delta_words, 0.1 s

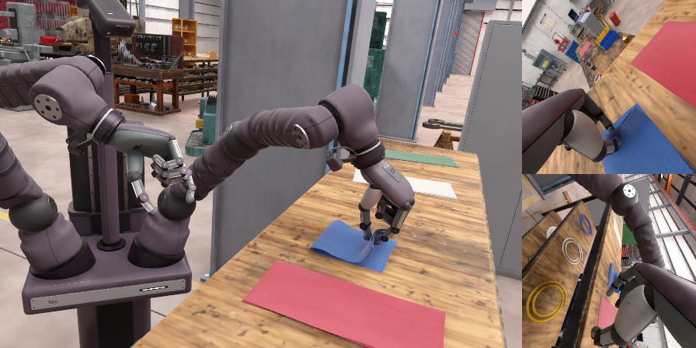R -137 282 658, 50 75 -43, 72 -8 69, 37, tips 15 5 140, 15 78 141, 6 35 80, -9 32 70, -22 32 63. L 244 341 695, -2 98 22, -88 -11 45, 0, tips 15 -30 140, 16 -45 142, 7 -37 66, -9 -37 58, -23 -35 52. Camera 1575, 2 32 95, 100 -7 0

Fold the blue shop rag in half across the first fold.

R right 0 close 1t500500500i500500499m501500500r500500501l500500500 L right 3 down 1 near 2 tipaway 1 tipright 2 open 14t500514499i499477500m500504510r500503508l500503508
